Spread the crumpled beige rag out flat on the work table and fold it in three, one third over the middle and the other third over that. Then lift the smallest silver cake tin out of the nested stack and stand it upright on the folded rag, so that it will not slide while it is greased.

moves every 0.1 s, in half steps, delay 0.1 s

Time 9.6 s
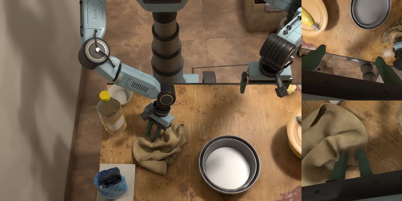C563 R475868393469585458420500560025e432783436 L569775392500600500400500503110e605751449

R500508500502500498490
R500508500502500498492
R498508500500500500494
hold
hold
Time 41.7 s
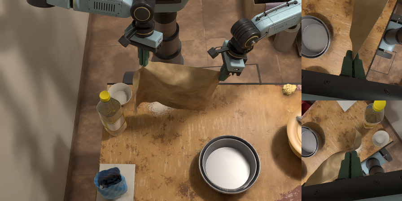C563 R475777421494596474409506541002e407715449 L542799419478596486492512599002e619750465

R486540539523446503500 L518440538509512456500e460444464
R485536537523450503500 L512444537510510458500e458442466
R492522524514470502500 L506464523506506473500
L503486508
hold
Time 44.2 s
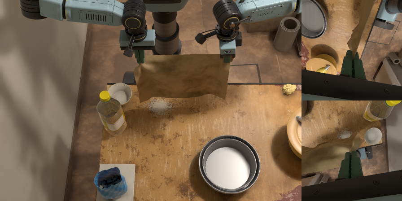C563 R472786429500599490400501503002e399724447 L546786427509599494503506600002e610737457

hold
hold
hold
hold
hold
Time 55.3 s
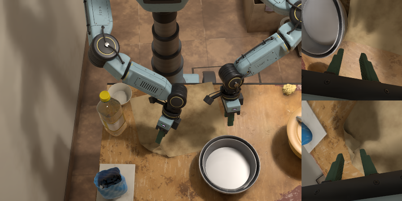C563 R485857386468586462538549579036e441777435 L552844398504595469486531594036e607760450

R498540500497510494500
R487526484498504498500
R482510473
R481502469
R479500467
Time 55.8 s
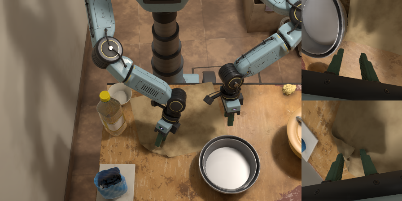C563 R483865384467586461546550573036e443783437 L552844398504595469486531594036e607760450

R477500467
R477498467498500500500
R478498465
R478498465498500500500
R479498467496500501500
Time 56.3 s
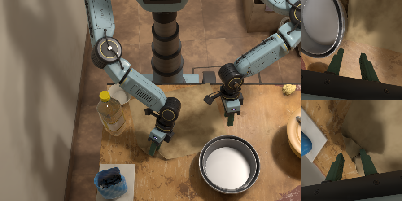C563 R477865375467586461546551573036e443783437 L552844398504595469486531594036e607761450

R479496467
R481492469496498501500
R485484472494496503500
R495464483499494506500
R507444495503490508500
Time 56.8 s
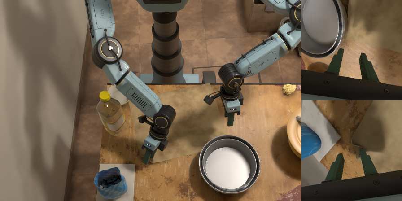C563 R472862366466584457544554572036e443781436 L552845398504595469486531594036e607761450

R514434502505488507500
R515438504507490507500
R509462503505494505500
hold
R500500500
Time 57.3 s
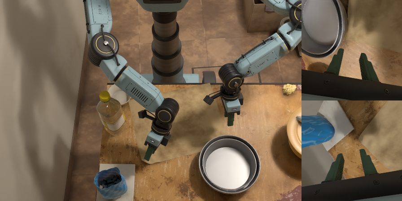C563 R475848367465584458535553577036e441774434 L552844398504595469486531594036e607761450

hold
hold
hold
R501500508502494502497 L500500500500498500497
R514500540513470508500 L504500497499490504497
R528498577525446514500 L506500497497480509500
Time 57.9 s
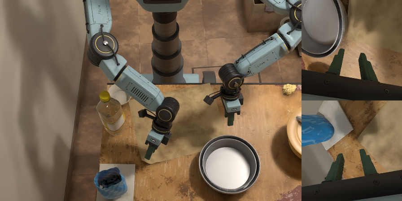C563 R476848370467585458525551582033e439772434 L552845398504595469483531593033e607761451

R535496594529434516500 L506498497498476510500
R537496595529430516500 L506498497498476510500
R539500593529428516500 L504502497498474512500
R540502589526426512500 L502504498498472512500
R542502585524426508500 L502506498496470513500
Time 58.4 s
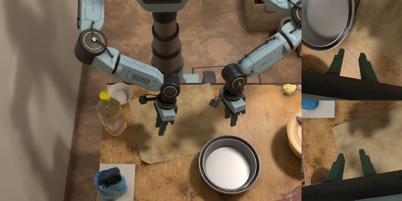C563 R487848395482591463460527587033e432765432 L553845397502595468457530585033e609763453

R545502582521424507500 L498508498496470513500
R549504579519422505500e506484499 L496508499496468515500
R550506575516422501500e508486499 L493510497494466515500
R552508571512422498500 L494512499494466515500
R554508571510422496500 L492512499496468515500e500516502
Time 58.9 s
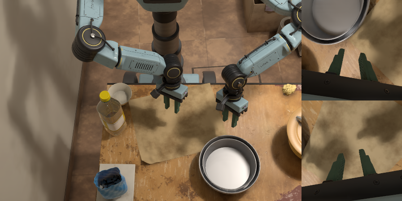C563 R500849417503596472409515539033e432762432 L552848397500593464429526566033e610767454

R555506564504422497500 L491510495497468517500e496512499
R556512562497422496500 L489516496497466517500e496516499
R562514557489422496500 L489518494497466517500e496518499
R565516555483422497500 L486518490495468519500e494520499
R569520550480422499500 L486520490495468519500
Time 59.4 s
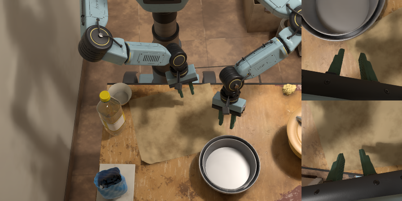C563 R515852432523595477405516473033e437762432 L550851396498592460411516542033e609771453

R570522546474424500500 L486522488497468519500
R572522543470426501500e549540513 L484522486499470520500
R567520542470432501500e528564514 L486520486499472518500
R542512526482458499500e514548510 L491512493498482510500
R513504508494486499500e503518504
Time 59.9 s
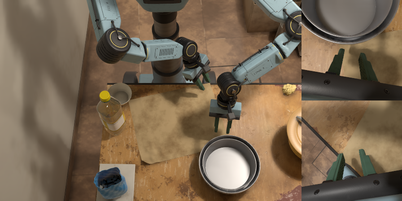C563 R534857444539589475445500416033e451772436 L546857392494590457401500514033e606778453

Re498502500 L500500500
R500500500500500500500
hold
R500502500 L500504498
R500518498 L498520490
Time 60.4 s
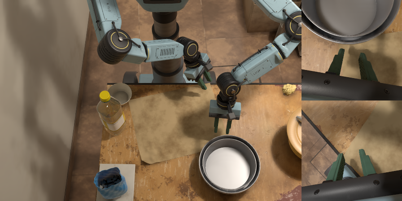C563 R534858444539588475446500416033e451772436 L546857392494590456401500514033e606778453

R503536495e493540507 L497538482
R505544495e492556511 L499546480
R503540495e494544511 L499542482
R502524498 L500526490
hold
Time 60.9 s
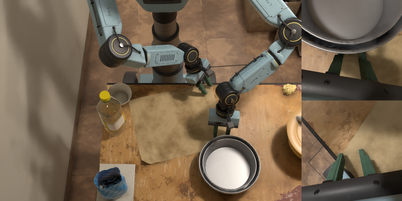C563 R535867443539588475446500416033e451782438 L546867388494590457401500514033e601783451

hold
hold
R500502500 L500500498
R502504498 L500504498
R502506498 L500506498
R502506498 L499506496
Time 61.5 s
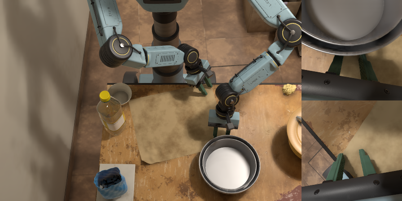C563 R535868443539588475446500416033e451783438 L546868387494590456401500514033e601783451

R502508498 L499506496
L501506496
L501506496502500502500
hold
R500506500500500500490 L500506498500500500490
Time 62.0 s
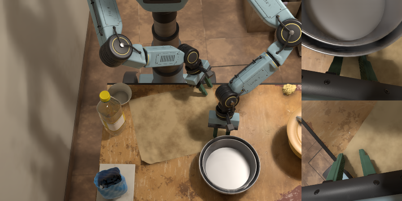C563 R535868443540588475446500416033e451783438 L545868387494590457401500514033e600784450

R502508500500500500490 L500508498500500500490
R502508500500500500490 L500508498500500500490
R498508498500500502490 L500506500500500500490
R498508498500500502490 L500508500500500502490
R498508498500502502493 L500508500500500502493
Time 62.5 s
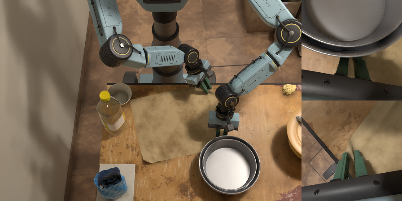C563 R536868443540588475446500416014e451783438 L546868386494590456401500513011e600784450

R498508498500502500493 L500508500502500500495
hold
R500510498500500502495
L500510500
R498508500
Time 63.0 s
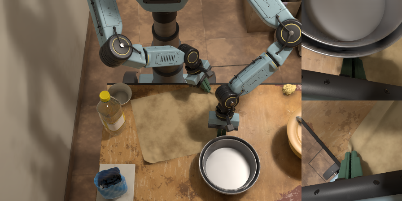C563 R536868443540588474446500416002e451783439 L545868386494590456401500513003e600784450

hold
hold
R500510498
hold
hold
R498508500
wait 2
R500510498
L500508502
hold
R498508500 L502510500
hold
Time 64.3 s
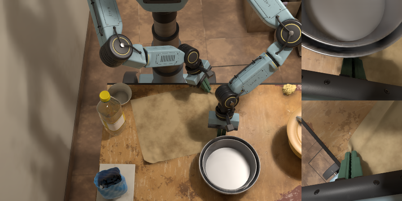C563 R536867443540588474446500416002e451783439 L545868386494590457401500513003e600784450

hold
R500510498
hold
hold
R498508500
hold
R500510498
hold
hold
R498508500
hold
R500510498
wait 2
R498508500
hold
R500510498
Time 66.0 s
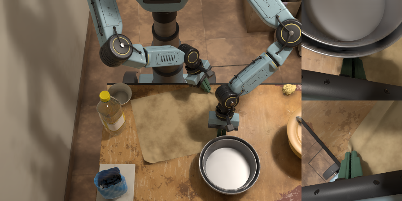C563 R536868443540588474446500416002e451783439 L545868386494590457401500513003e600784450

hold
hold
R498508500
hold
R500510498
hold
hold
R498508500
hold
R500510500
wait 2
R515504504 L516502510
R530498510e522514511 L529494520
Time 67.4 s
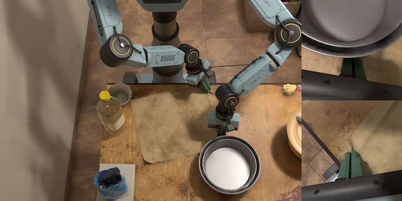C563 R536868443540588474446500416002e451783439 L545868386494590457401500513003e600784450

R537490515e516524514 L534484523
R530480511502504498500e509516509 L526476522500496502500
R510468500509518495500 L507466517503482508500
R490458489517534491500 L489456510506468515500
R477458485524552486500 L477458506510452523500
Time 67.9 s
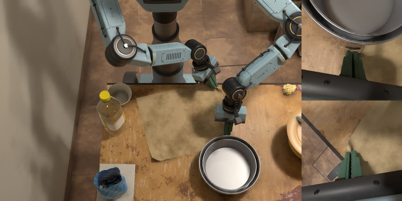C563 R542862445539589475438505422002e452785440 L551862392494590458400496504003e608780456

R469464485530564485500e456508493 L468464503512440526500
R467470485534570485500e455510495 L466470501514434526500e481502485
R467472485534570483500 L465474499514432526500e479504483
R463478485532570483500 L464476500512432526500e477508483
R461482486532572485500 L464482500512432524500e475512482
